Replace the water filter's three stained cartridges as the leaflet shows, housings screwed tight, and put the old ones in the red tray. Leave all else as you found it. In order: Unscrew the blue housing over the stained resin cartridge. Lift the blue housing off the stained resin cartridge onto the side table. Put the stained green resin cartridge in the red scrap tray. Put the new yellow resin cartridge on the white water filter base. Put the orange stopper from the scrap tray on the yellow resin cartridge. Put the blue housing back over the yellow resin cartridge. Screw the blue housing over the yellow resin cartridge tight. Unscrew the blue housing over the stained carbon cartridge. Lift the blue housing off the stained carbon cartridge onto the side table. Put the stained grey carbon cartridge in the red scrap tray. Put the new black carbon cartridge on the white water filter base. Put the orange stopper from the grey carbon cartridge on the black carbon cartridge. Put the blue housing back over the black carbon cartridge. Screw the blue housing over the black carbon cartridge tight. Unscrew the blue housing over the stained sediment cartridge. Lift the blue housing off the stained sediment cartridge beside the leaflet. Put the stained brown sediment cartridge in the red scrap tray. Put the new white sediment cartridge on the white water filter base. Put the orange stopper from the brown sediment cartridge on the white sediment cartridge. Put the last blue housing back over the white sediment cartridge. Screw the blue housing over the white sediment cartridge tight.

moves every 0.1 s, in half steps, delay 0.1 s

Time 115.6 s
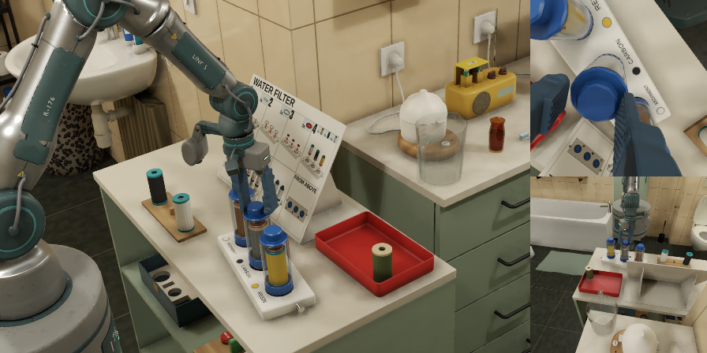C530 R465723601500600499425500566048e414587564

R517496508501624499500
R520496502501624498500
R521496498501624498500
R520498495502624500500
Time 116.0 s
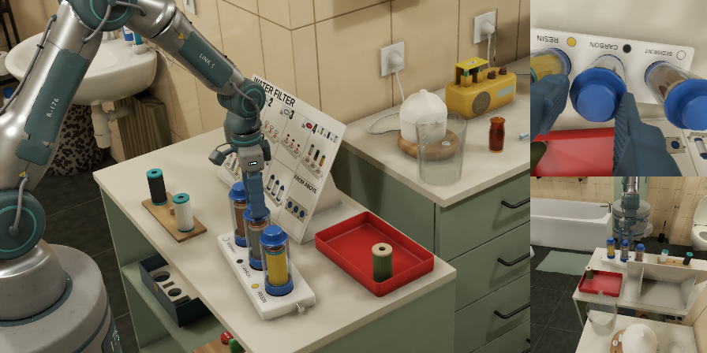C530 R469722603500600499504501600048e416589564

R519496489502624500500
R514496486499614498500
R506496484499592498500
R500498489500560500460
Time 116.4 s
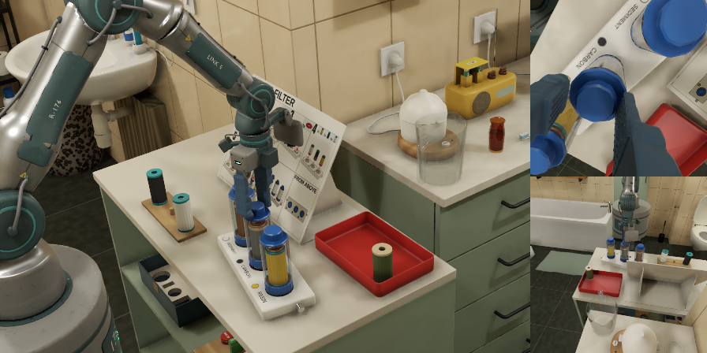C530 R472722601499600500577501564048e418590563

R498498493501528498460
R498498496501506498460
R496496498500498500460
R499496497500498500490
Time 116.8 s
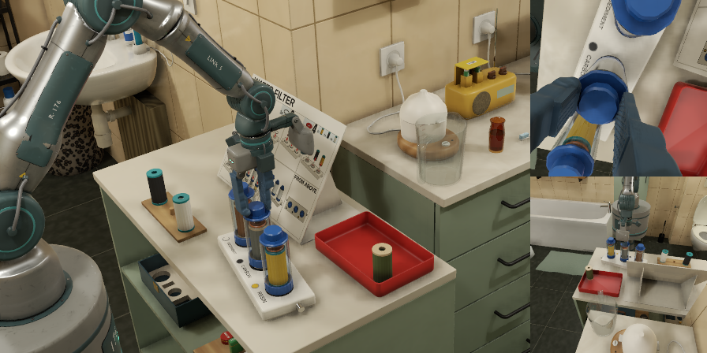C530 R472723600500600500588500548037e417589562

R499496497500500500490
R497496501500480500490
R493496505500444500500
R487496506500410500500
